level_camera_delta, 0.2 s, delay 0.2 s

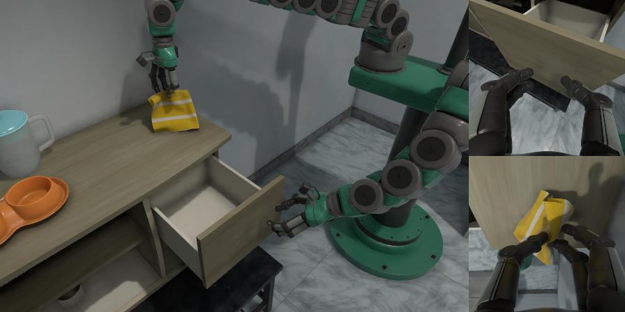R -212 498 910, -5 100 -4, -71 -1 70, 8, tips 0 -6 144, 12 31 146, -12 7 147. L 99 669 565, -77 57 27, 32 0 95, 42, tips 0 30 146, 12 -29 147, -12 -29 146. Camera 1407, -1 64 77, 100 2 0

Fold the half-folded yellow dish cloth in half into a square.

R500504503500500500492t500509496i500501500m500488495 L500500500t500500500i500500500m500500500
